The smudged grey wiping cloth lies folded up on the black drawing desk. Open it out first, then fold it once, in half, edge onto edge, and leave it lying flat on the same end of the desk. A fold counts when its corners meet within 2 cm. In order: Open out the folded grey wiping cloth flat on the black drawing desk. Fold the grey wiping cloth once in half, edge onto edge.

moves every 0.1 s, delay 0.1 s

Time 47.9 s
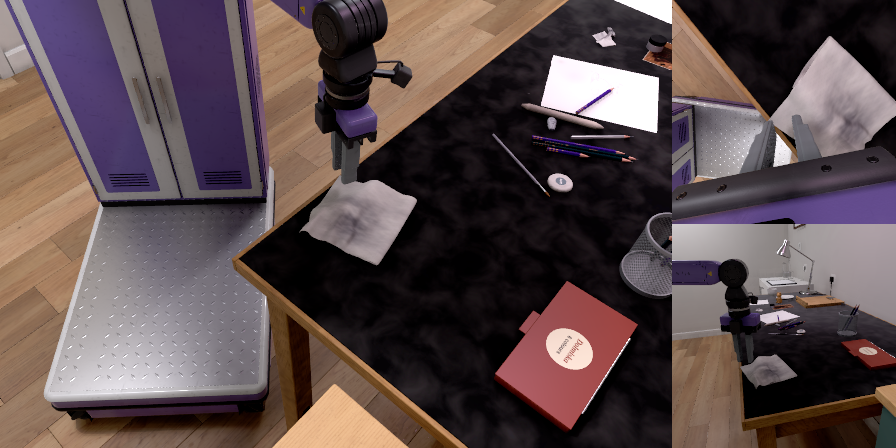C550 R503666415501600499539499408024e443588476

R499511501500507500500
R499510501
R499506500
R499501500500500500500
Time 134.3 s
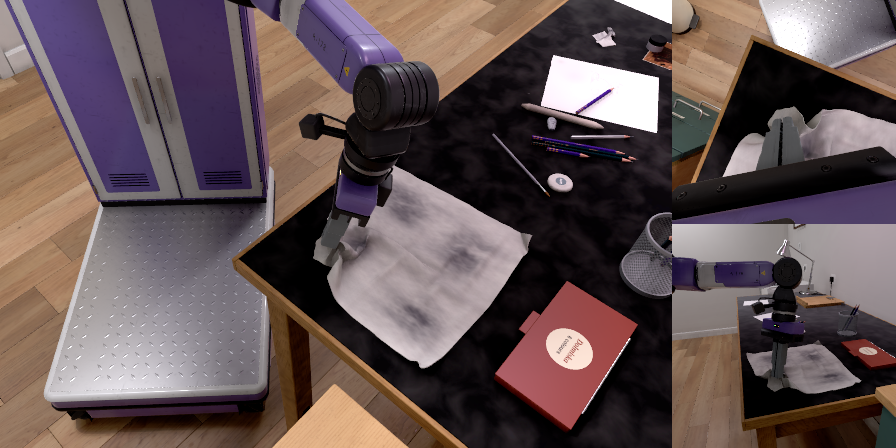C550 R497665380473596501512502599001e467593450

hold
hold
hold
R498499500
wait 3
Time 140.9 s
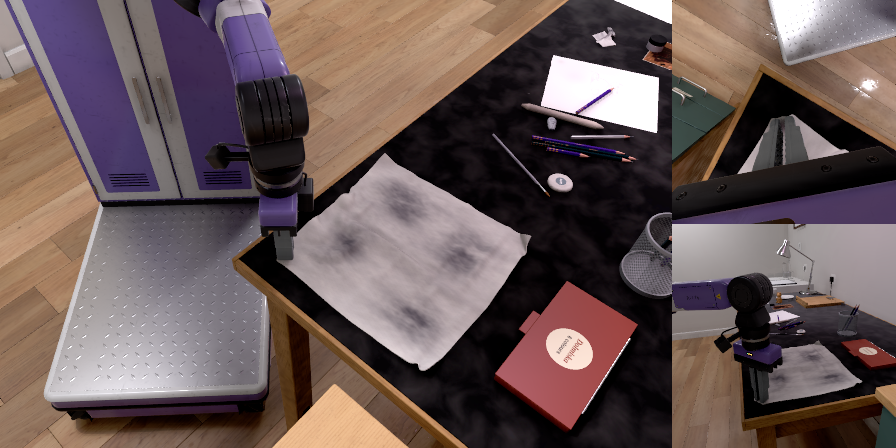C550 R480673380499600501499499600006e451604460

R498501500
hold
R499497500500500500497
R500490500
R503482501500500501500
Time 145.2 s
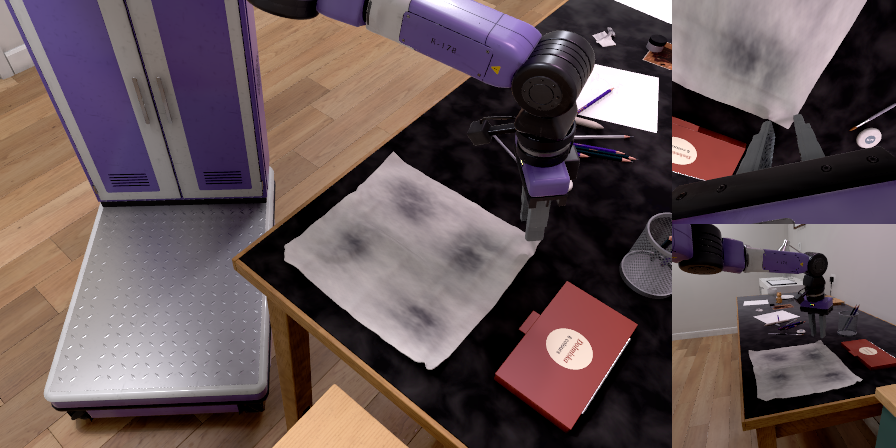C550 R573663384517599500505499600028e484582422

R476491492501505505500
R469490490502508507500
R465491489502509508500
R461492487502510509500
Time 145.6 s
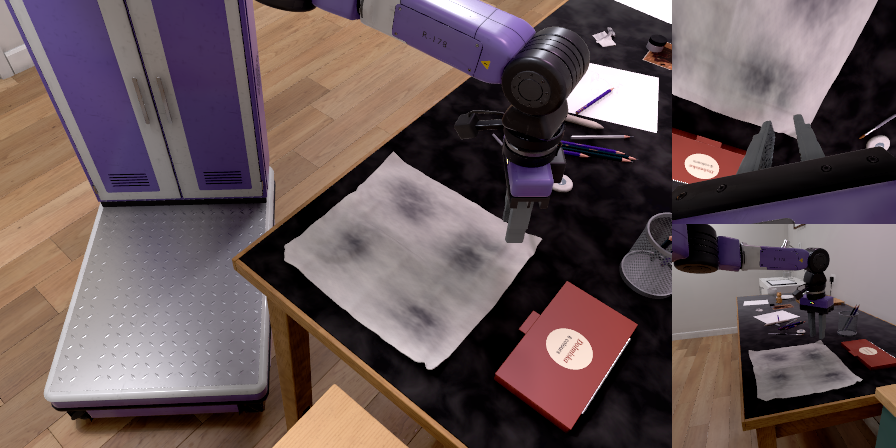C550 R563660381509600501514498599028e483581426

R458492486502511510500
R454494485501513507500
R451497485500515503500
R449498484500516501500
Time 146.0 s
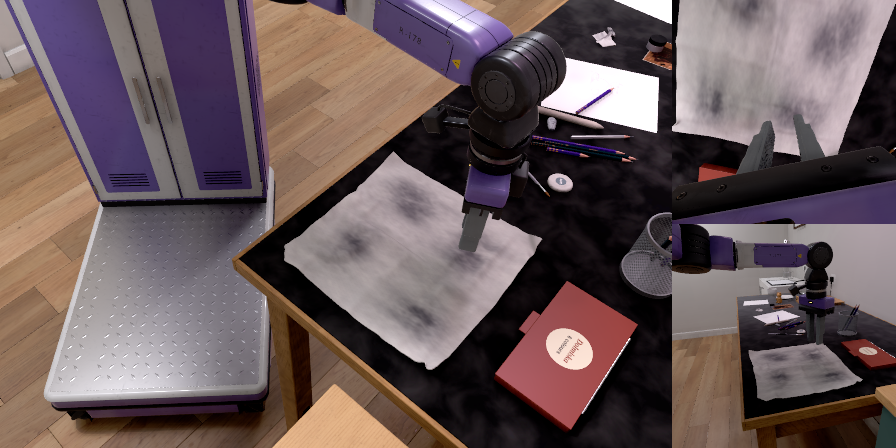C550 R545657375500600502531498595028e482582431

R449497482500516501500
R450499480500516501500
R452502479500516501500
R454504480500514501500
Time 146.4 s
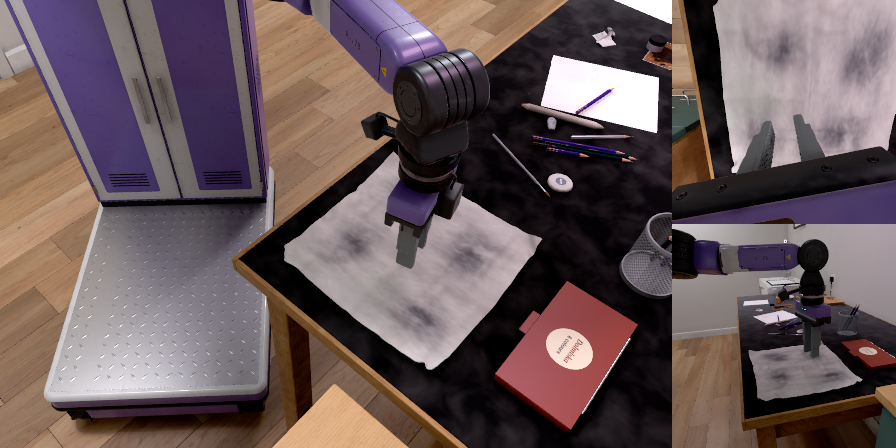C550 R523657367500600503553498585028e477585439

R457506482500512501500
R464510487500510501500
R473513492500507501500
R485509496499504501500
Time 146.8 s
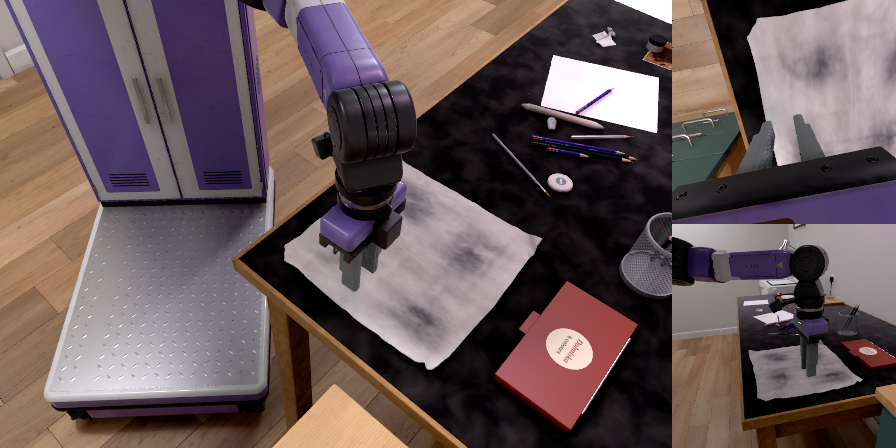C550 R508660361500600503566498575028e475589439

R494502499
hold
hold
hold
hold
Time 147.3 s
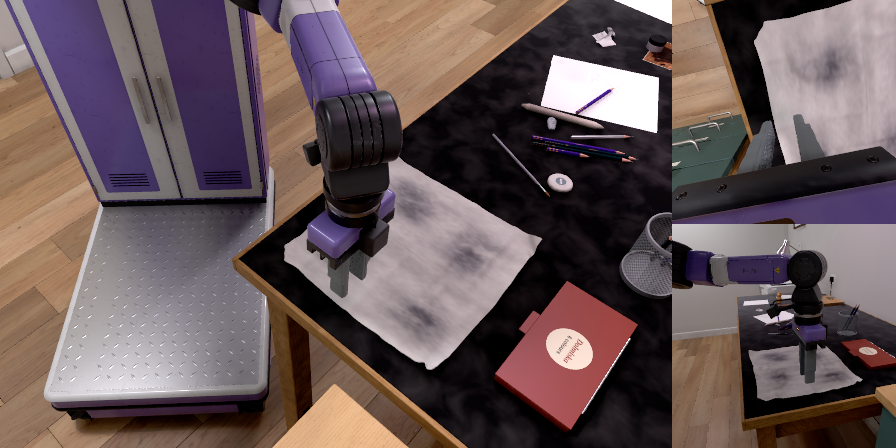C550 R504663360500600502569499573028e474590440

R504510499
R509520498
R507522498
R502517500
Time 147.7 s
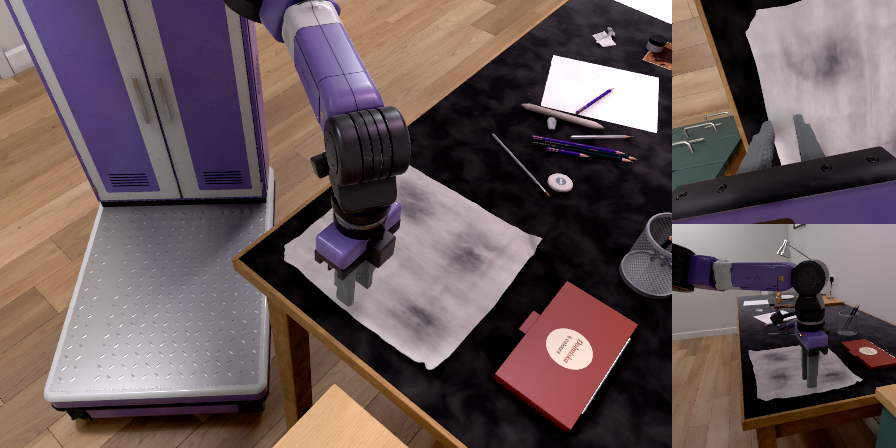C550 R507669359499600502568499573028e474592438

R500509501
hold
hold
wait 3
R499498499
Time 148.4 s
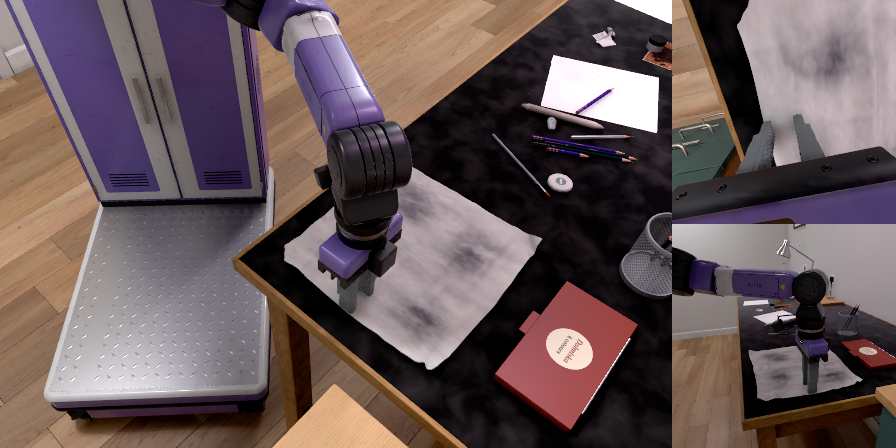C550 R507673359499600502569499573028e473594437

hold
hold
R499498501500499500500
hold
R499499500
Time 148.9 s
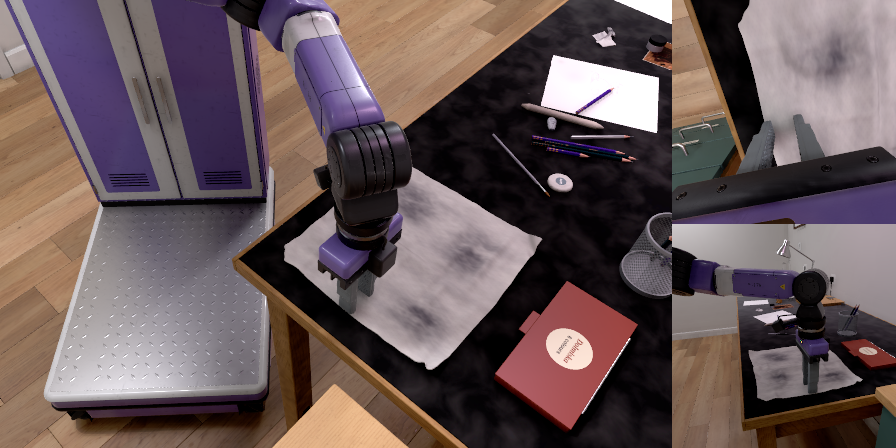C550 R507672359499600502568499573028e474594437

R499500500
R499501500
R499501500
R499501500
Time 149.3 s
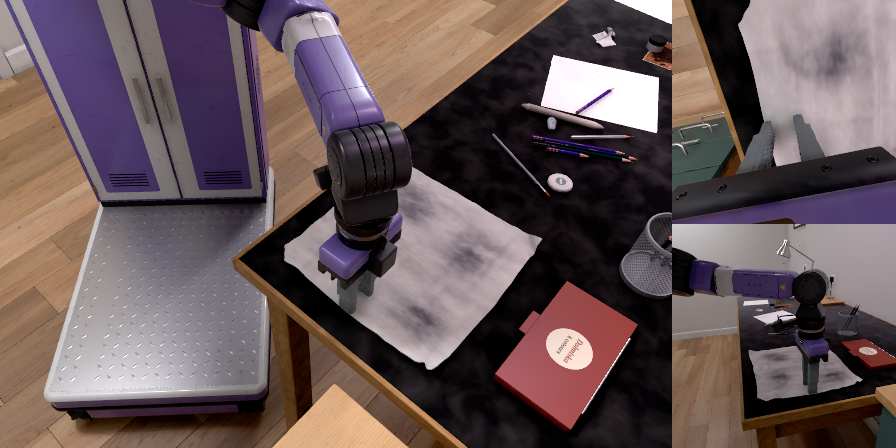C550 R507673359499600502568499573028e473595437

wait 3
R500501501500500500492
R501501502500500500490
R502501503501500499490
R502501503501500499490
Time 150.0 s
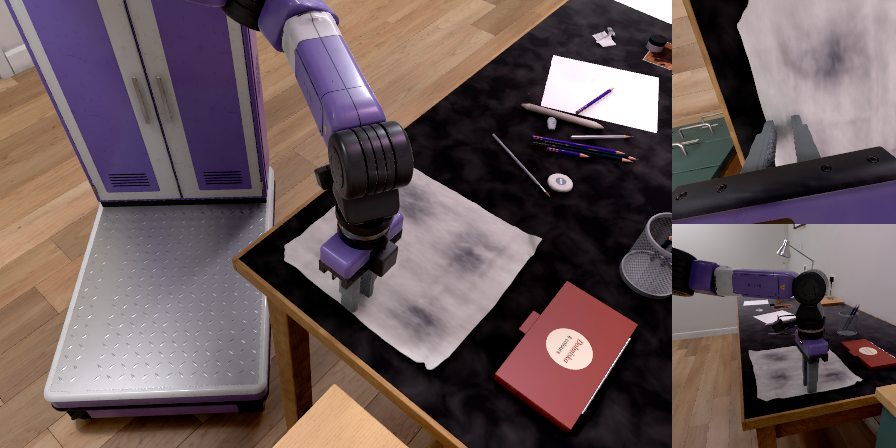C550 R508673360499600502568499573018e473595437

R501501504500500500491
R502502504500500500491
R502502504500500500493
R502502504
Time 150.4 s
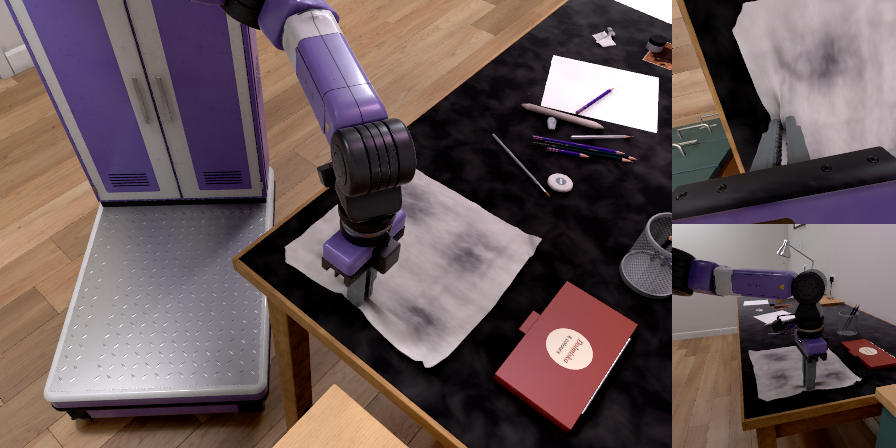C550 R508673360499600502568499573009e473594438

hold
R501502502501500500495
hold
hold
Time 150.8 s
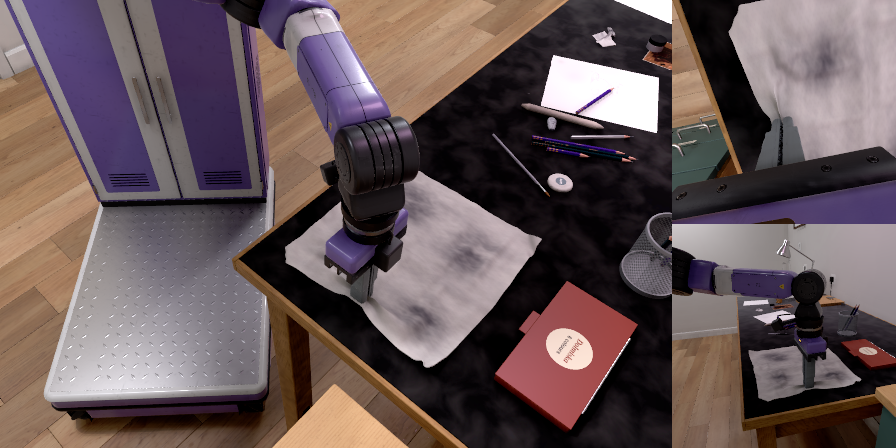C550 R509673361499600502568499573002e473594438

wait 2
R500494501
R500486502
R502479503
R504474504
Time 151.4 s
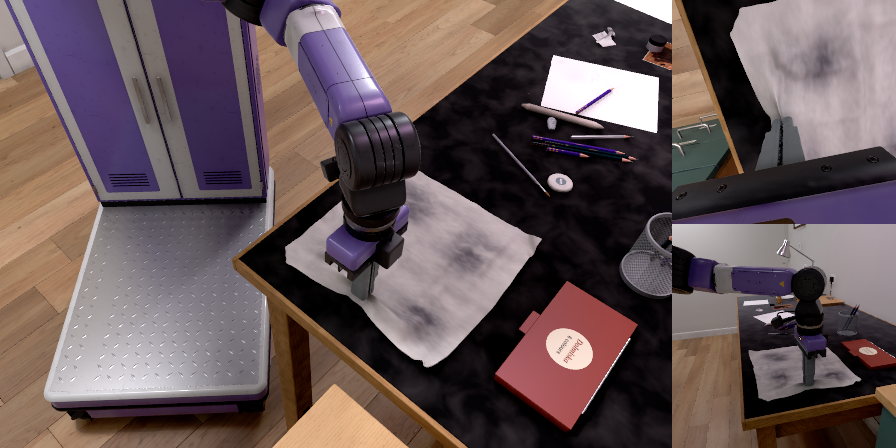C550 R509670362499600502568499573002e474593439

R506470507
R508468511
R512468516
R517468519
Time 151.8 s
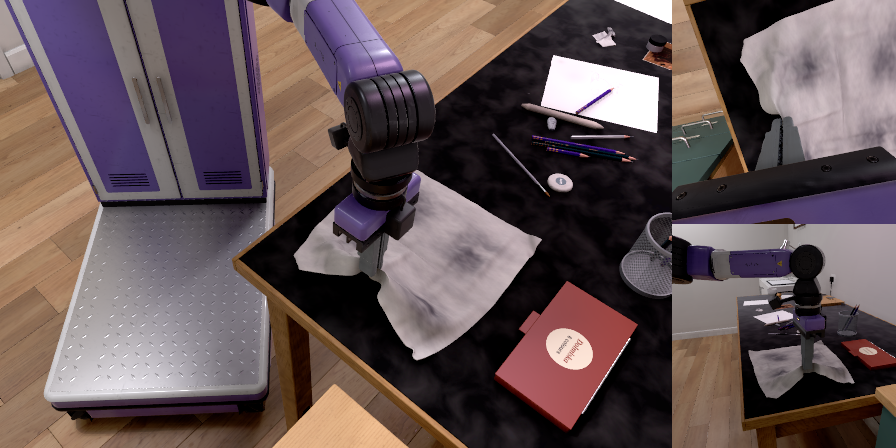C550 R512658365500600502568499573002e475587441

R523467525500500499500e498492509
R526470531e496494511
R529481535e497491511
R532491537e498490509
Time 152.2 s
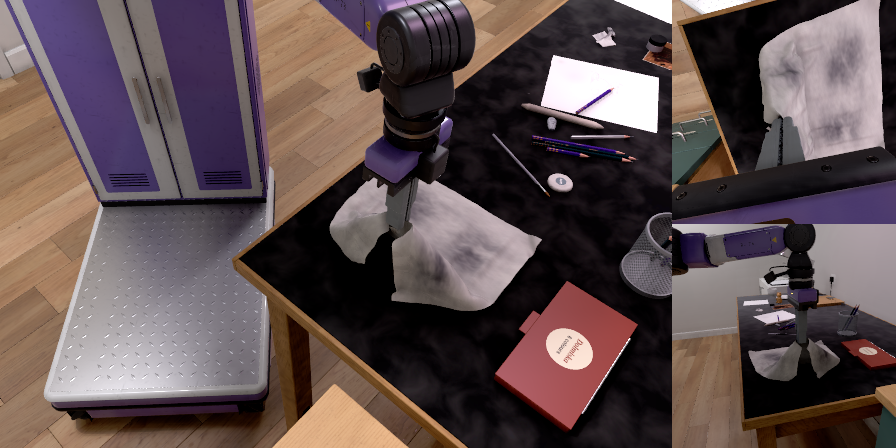C550 R521646373500600502568499573002e474582446

R530502536
R528511533
R526519531
R525525529
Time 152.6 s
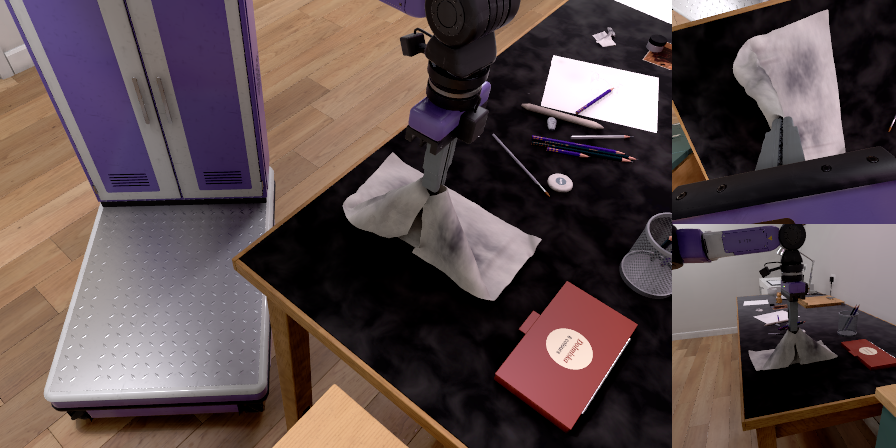C550 R534644389499600502568499573002e474579449

R520528523
R514529516
R509528511
R506525508
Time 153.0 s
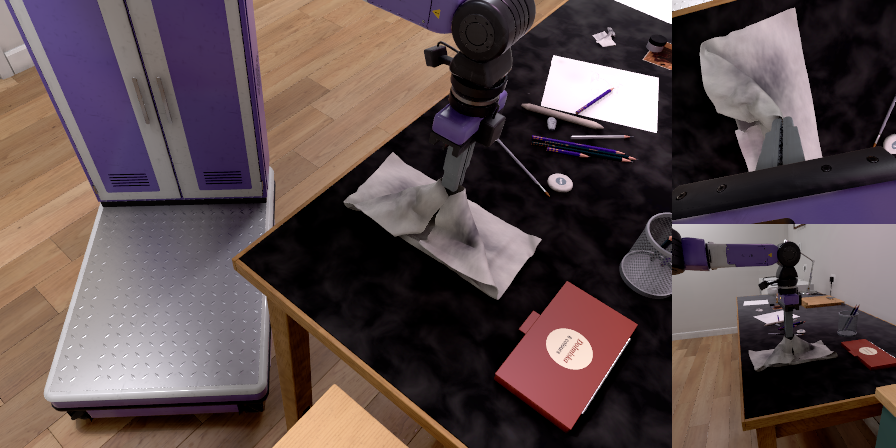C550 R545658401499600502568499573002e473583447

R502523505
R501521503
R500512501
R499503500
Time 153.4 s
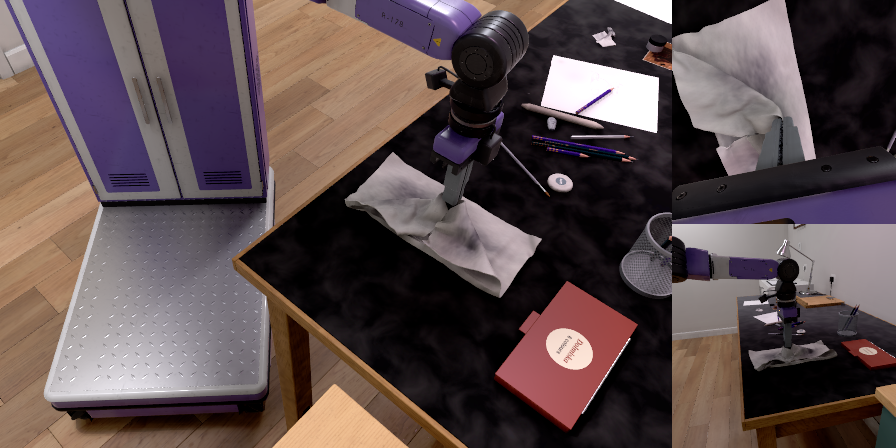C550 R547668403500600502568498573002e473587445

hold
hold
R499498500500500500524
hold
hold
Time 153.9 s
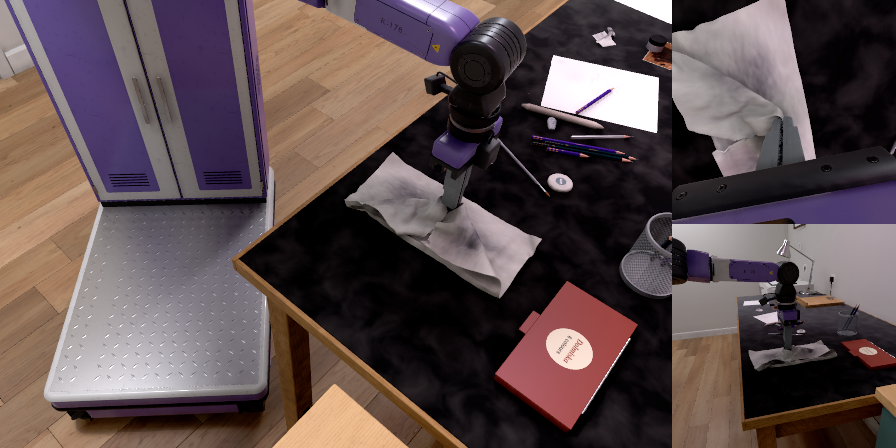C550 R547670403500600502568498573002e473588445

R500499500
R502494502
R506484505
R506481506500504500500
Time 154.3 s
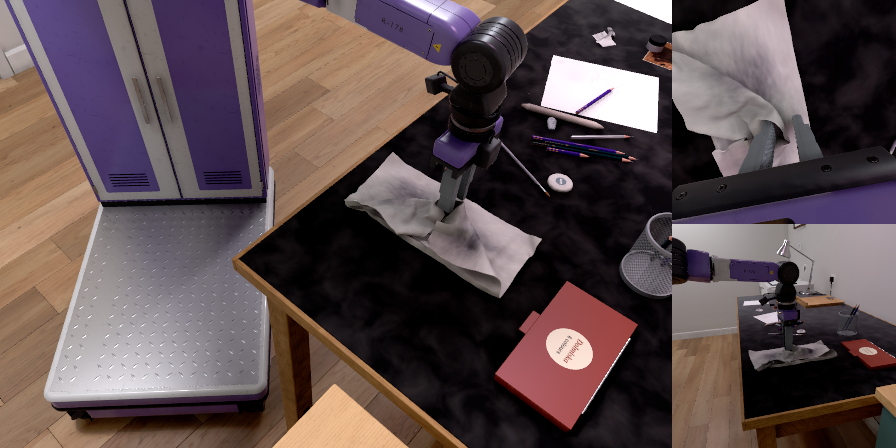C550 R547669403500600502568498573026e473587445

R503488504500511500500
R500494501500515500500
R499496500500517500500
R499497499500517500500
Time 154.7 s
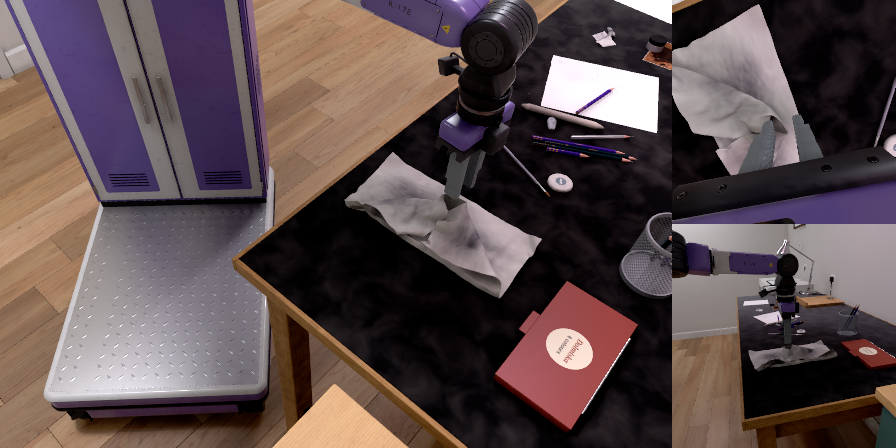C550 R549664405500600502576498565026e474584445

R499497499500517500500
R499497498500518500500
R499497497500518500500
R498497495500517500500
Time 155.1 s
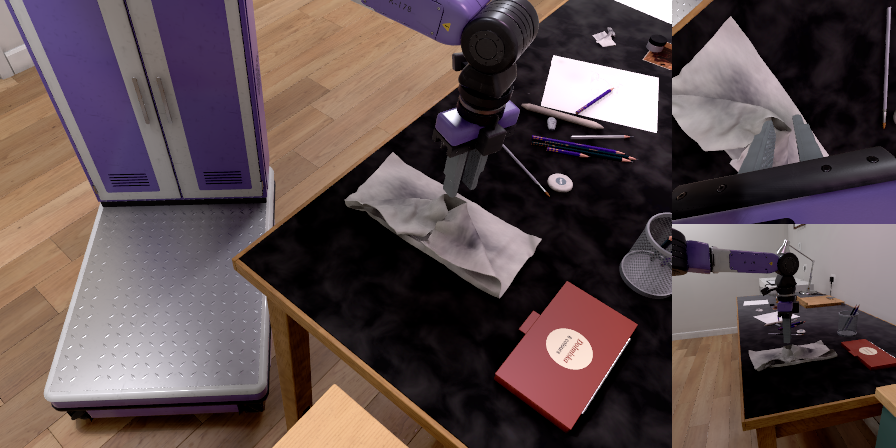C550 R549663404501600502592498540026e475582446

R497497494500517500500
R497497494500518500500
R497498493500518500500e500502498
R496498492500517500500e499508497
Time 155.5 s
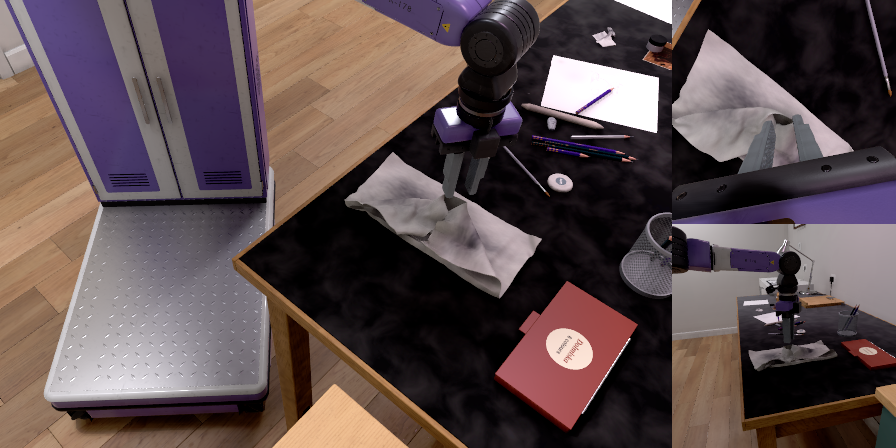C550 R548662402501600502599499514026e475581445

R495498491500517500500e498509497
R496498490500517499500
R496499489500517500500
R495499487500517500500
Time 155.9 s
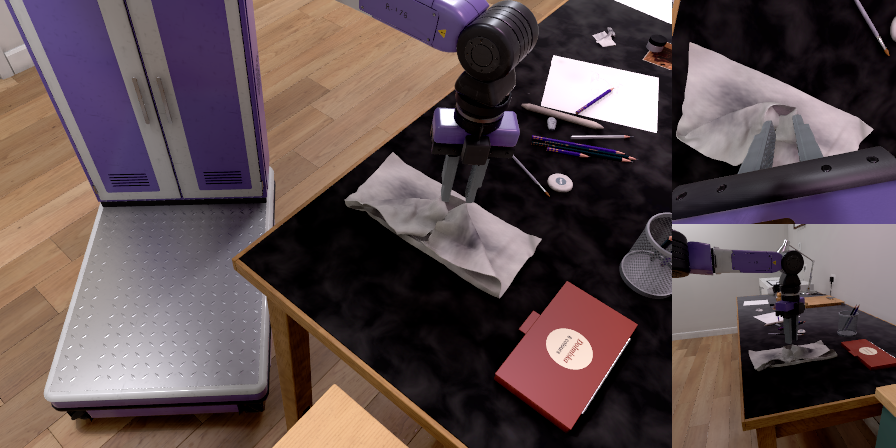C550 R547662398502600501599498488026e475584444

R494499485500518500500
R493499484500518500500
R492499482500517500500
R492499480500517500500
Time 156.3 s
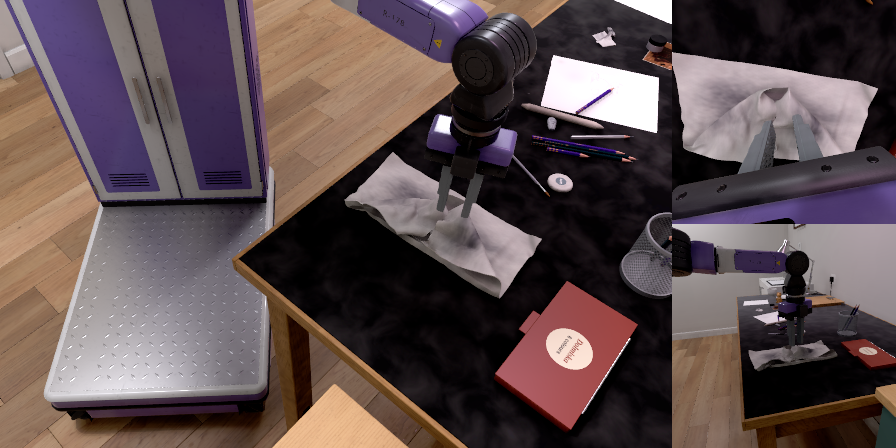C550 R544662391502600501592499461026e476583443

R492499479500517500500
R493498484500513500500
R496498492500506500500
hold
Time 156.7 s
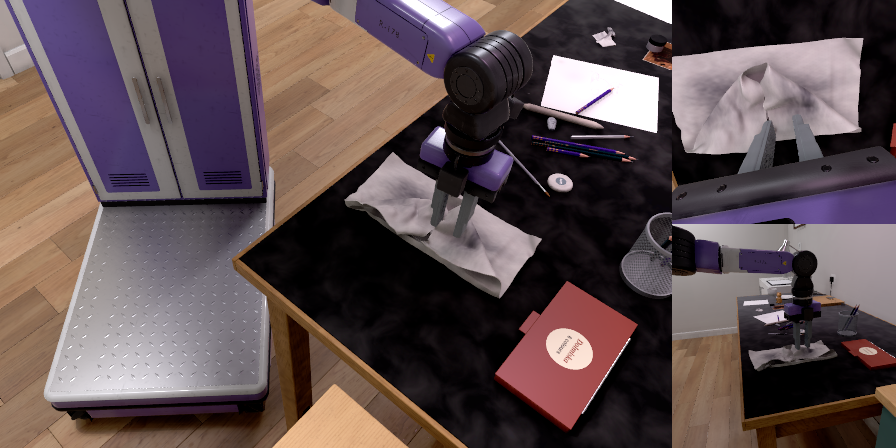C550 R541662383502600501581499441026e477583440

hold
R498510500
R497520499
R497521499
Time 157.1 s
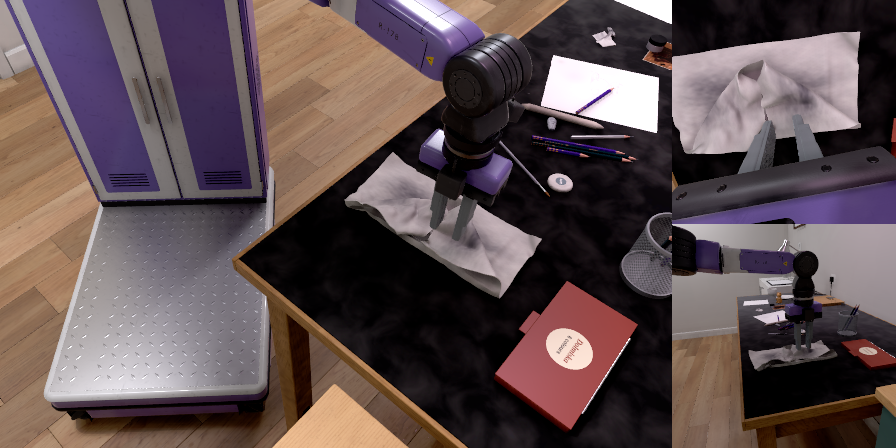C550 R540664383502600501580499440026e477583439

R498515500
R499507501
hold
R499499501
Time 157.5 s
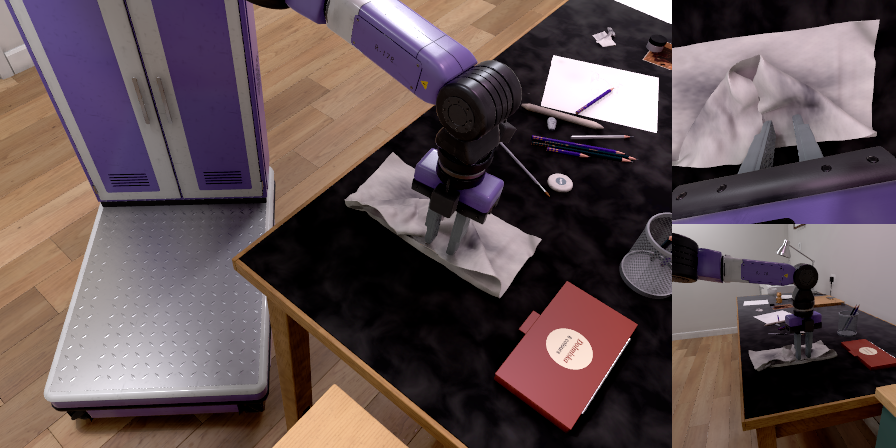C550 R540671383502600501580499440026e477587438

hold
R499499500
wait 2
R499500500
R499501500
R499502500
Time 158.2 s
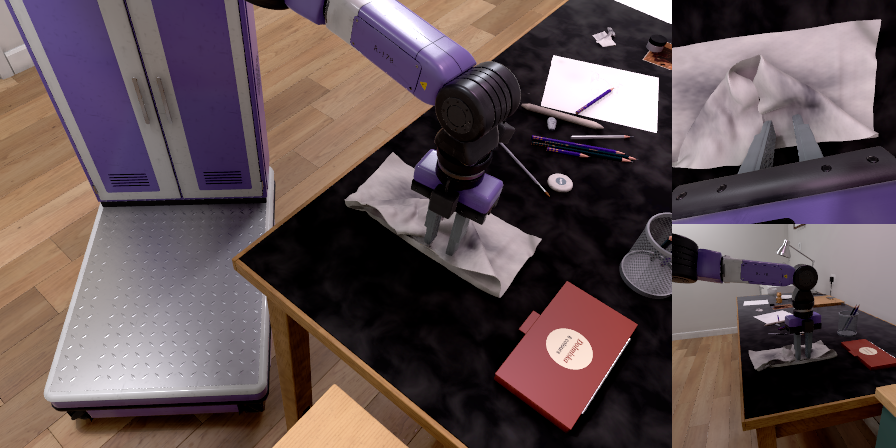C550 R540672383502600501580499440026e476587438

hold
R499501500
hold
R499501500
hold
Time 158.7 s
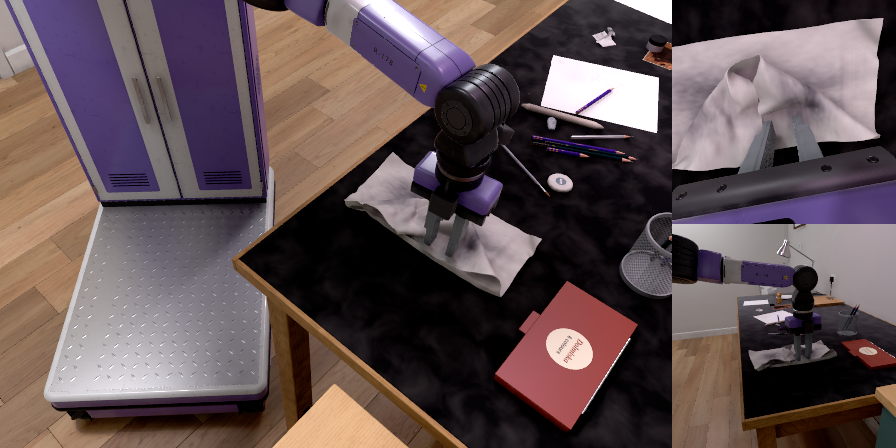C550 R540672383502600501580499440026e476588438

hold
R500501500500501500493
R501501499500501500490
R501501499500500500492
R500501499500499500492
R501501499
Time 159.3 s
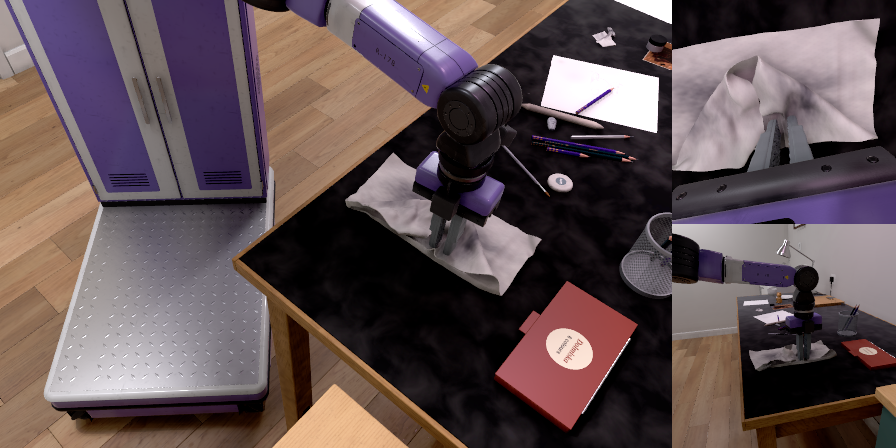C550 R540672382502600501579499439013e477587437

R501501499500500499495
R502501498
hold
R501501498
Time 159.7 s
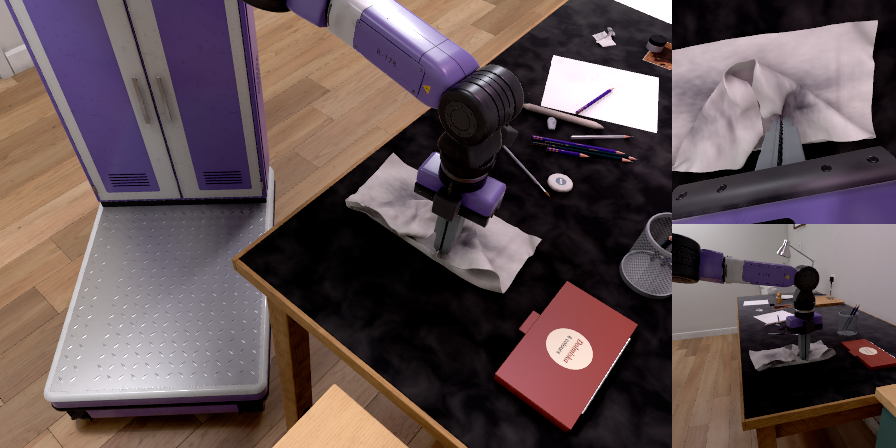C550 R541672382502600501580499440002e477587437

hold
hold
hold
hold
R500494500499495500500
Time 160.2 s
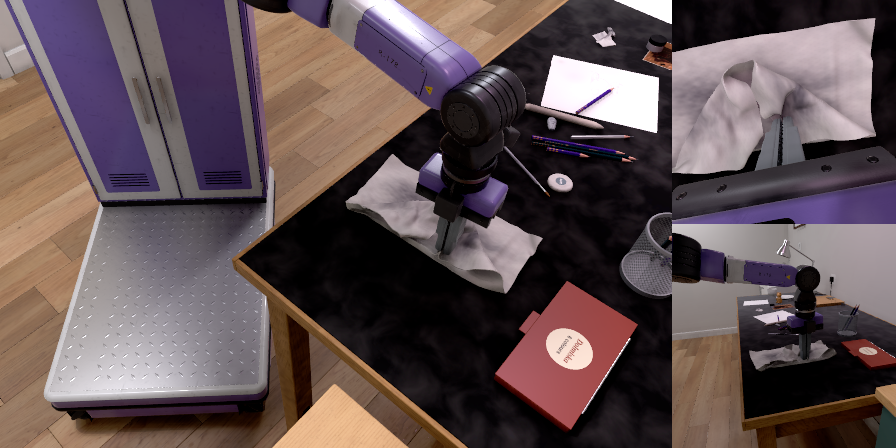C550 R541672382502600501580499440002e477587436

R500488500499489500500
R501484499500486500500
R503483499500486500500
R506483499500486500500
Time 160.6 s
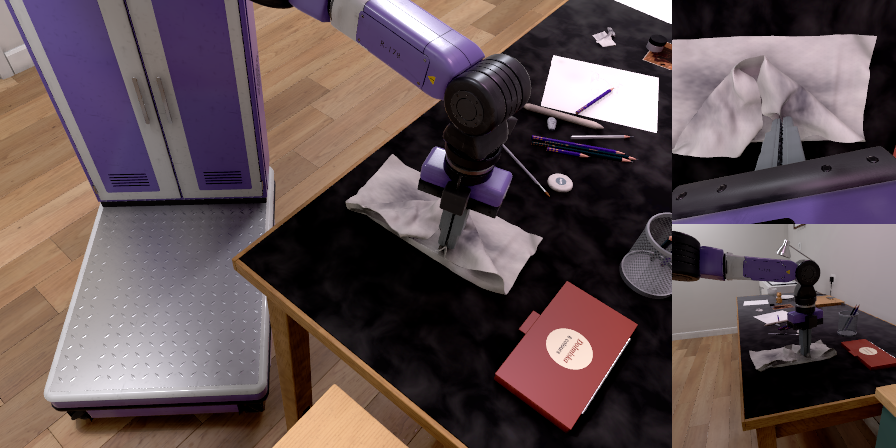C550 R542668381502600501588499453002e478586437

R508483500500485500500
R509484501500485500500
R510486501500486500500
R506491501500491500500
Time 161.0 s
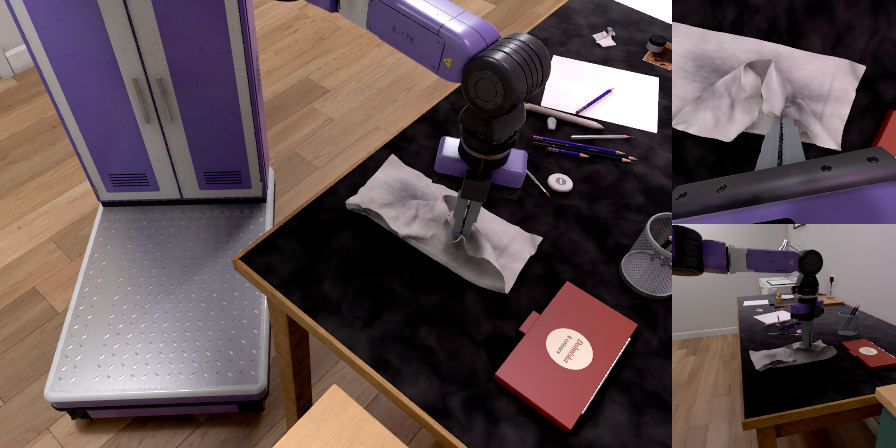C550 R546661382502600501597499474002e479583435

R501496500
hold
hold
hold
R506493500500493500500
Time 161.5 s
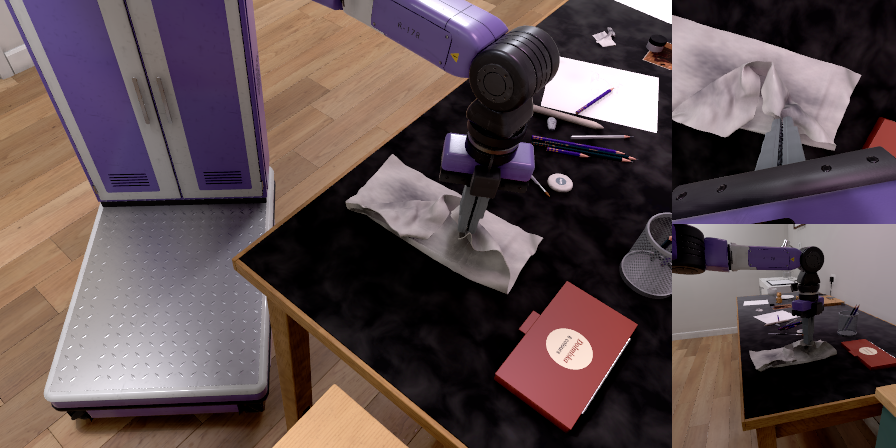C550 R547660382502600501598499479002e480582434

R513487499500486500500
R516487499500483500500
R515491500500483499500
R516495501500483499500
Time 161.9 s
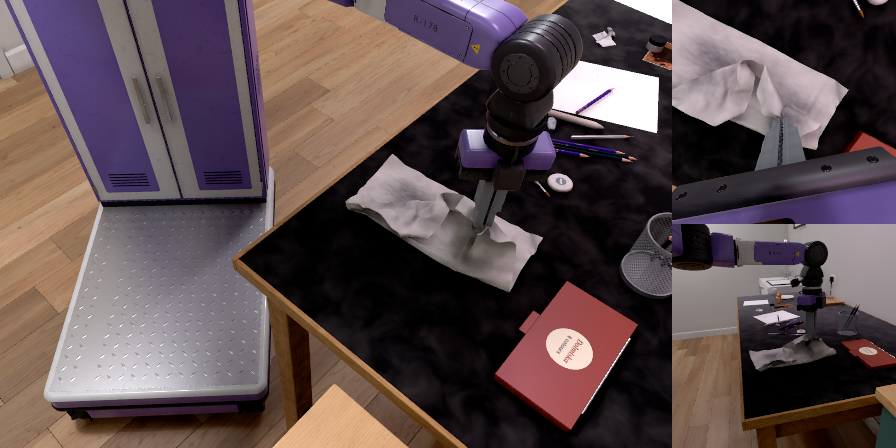C550 R552656381501600501600499496002e482580430

R516499501500483499500
R516502501500483499500
R516503501500483499500
R514504500500483499500
